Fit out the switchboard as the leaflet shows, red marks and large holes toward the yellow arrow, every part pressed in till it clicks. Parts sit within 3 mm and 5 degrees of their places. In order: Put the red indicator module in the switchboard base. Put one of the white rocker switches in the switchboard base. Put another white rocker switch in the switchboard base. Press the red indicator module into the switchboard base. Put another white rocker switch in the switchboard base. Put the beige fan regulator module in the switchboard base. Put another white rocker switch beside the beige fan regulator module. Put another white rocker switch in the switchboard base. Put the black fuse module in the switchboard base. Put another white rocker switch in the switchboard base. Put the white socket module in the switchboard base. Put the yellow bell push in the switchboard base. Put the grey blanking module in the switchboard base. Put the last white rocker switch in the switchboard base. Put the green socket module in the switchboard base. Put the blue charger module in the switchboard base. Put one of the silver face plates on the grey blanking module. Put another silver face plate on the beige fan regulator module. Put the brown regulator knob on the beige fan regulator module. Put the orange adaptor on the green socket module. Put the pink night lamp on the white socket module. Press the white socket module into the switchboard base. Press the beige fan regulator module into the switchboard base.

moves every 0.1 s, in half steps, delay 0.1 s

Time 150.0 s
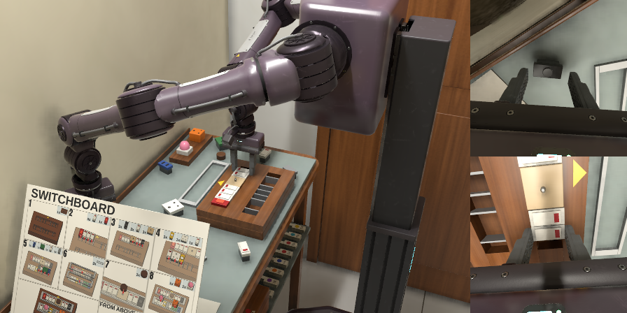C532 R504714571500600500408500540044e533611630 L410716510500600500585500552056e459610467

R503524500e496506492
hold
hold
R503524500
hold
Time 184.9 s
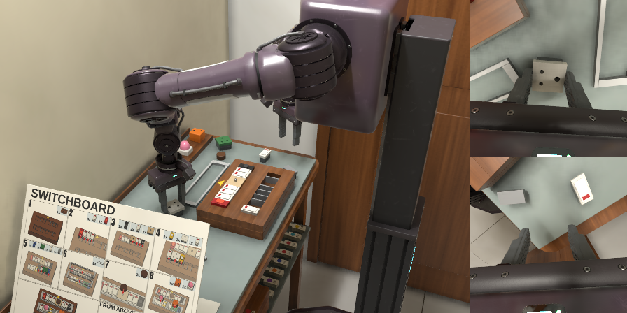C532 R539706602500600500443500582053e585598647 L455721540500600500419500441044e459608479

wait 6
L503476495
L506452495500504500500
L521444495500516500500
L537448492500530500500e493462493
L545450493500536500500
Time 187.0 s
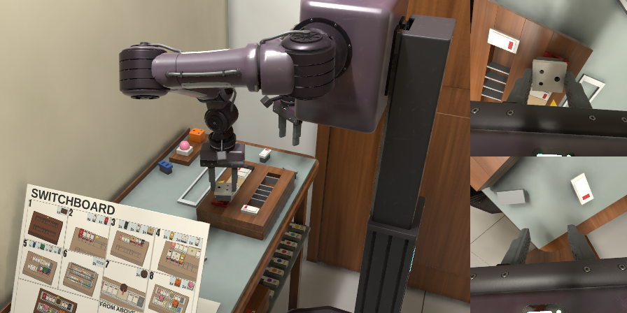C532 R539706602500600500443500582053e585598647 L494704535500600500401500515044e458597484

L577504489500534500500
L563506491500528500500
L546510494500520500500
L526508494
hold
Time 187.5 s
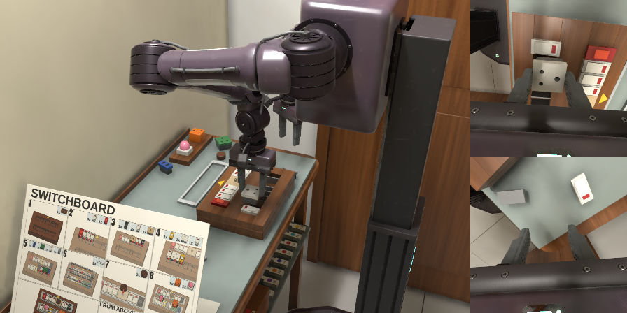C532 R539706602500600500443500582053e585598647 L511706533500600500408500540044e461600493

hold
hold
L500498497500502500500
hold
hold
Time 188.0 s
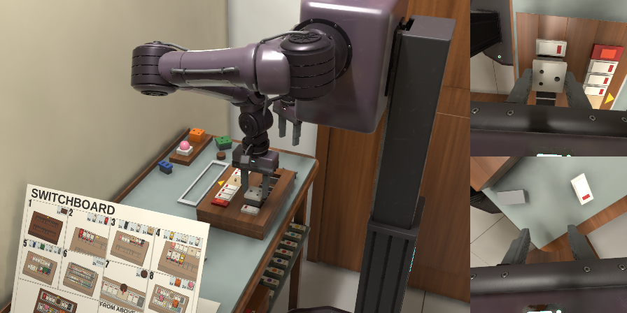C532 R539706602500600500443500582053e585598647 L511706533500600500408500540044e460600493

L500504500
L498508499
L500512497
L500514497
L501510498
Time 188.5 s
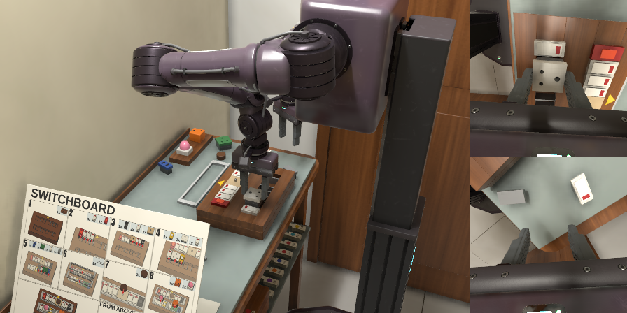C532 R539706602500600500443500582053e585598647 L510708533500600500408500540044e461602493

hold
hold
hold
L502500497503498500500
L504502498
L502504497
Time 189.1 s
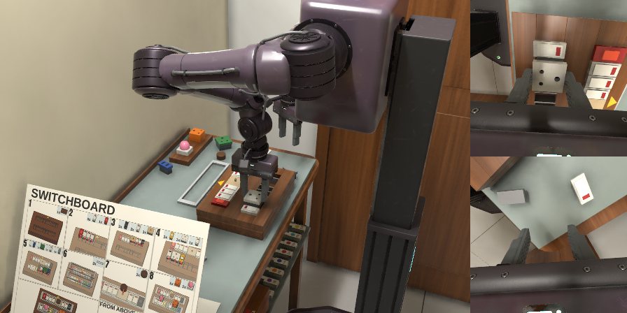C532 R539706602500600500443500582053e585598647 L511709533500600501408500539044e461603492

L502504497
L502506497
L500506497
L500504497
hold
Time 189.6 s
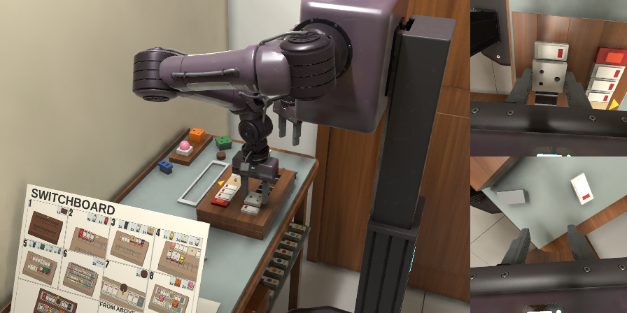C532 R539706602500600500443500582053e585598647 L511711533500600501408500539044e461604492

hold
hold
L502504497
L502508497498500499500
L502510497
L502512497
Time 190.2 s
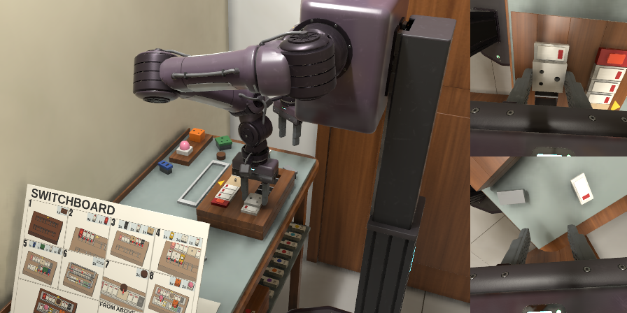C532 R539706602500600500443500582053e585598647 L511712533501600500408500539044e461604493

L502516497
L502518497
L502510497
L502510497
L501514496
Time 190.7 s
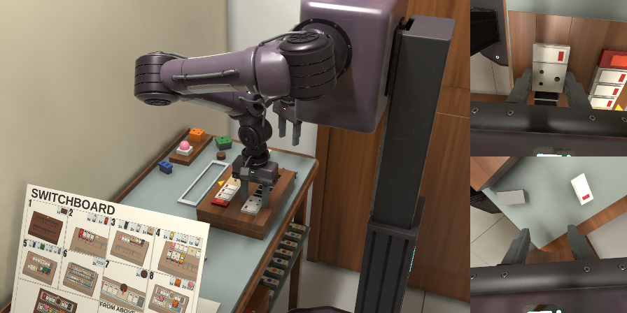C532 R539706602500600500443500582053e585598647 L511714533501600501408500539044e461606493

L501518496
L501522496
L501524496
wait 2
L501524496
hold
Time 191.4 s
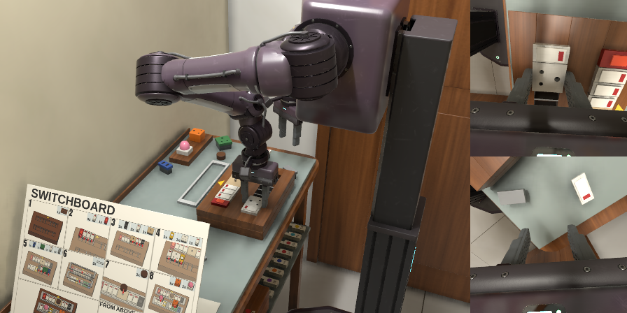C532 R539706602500600500443500582053e585598647 L511714533501600501408500539044e461606493

hold
L501520496
L501514496
L501508496
L501504496
L501502496
L501500496
L502496497
hold
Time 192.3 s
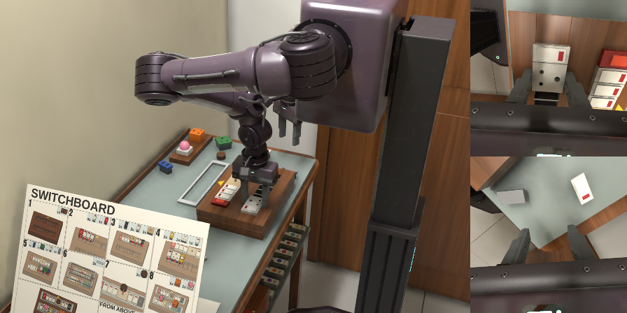C532 R539706602500600500443500582053e585598647 L511714533501600501408500539044e461606493

L502494497
hold
hold
hold
hold
L501492496
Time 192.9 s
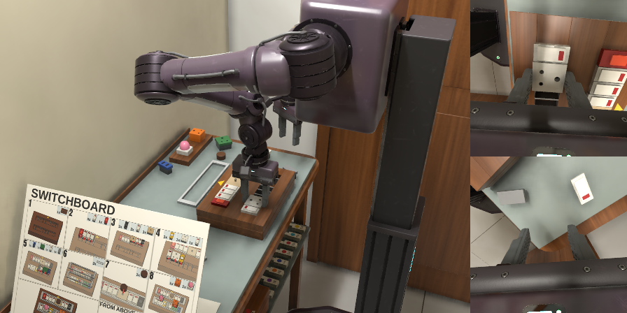C532 R539706602500600500443500582053e585598647 L511713533501600500408501539044e461605493

L501484496
L501482496
L501482496
L501482496
L501482496
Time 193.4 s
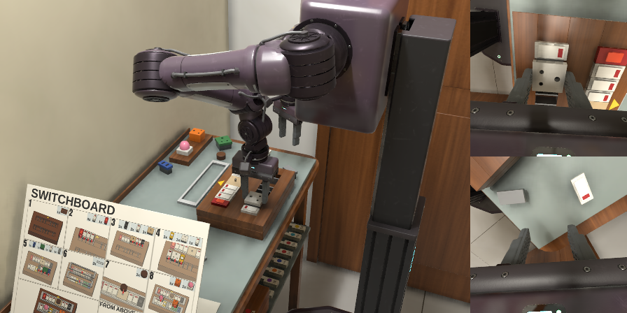C532 R539706602500600500443500582053e585598647 L511709533501600500408501539044e461603492

L501488498
hold
hold
hold
hold
L501502498
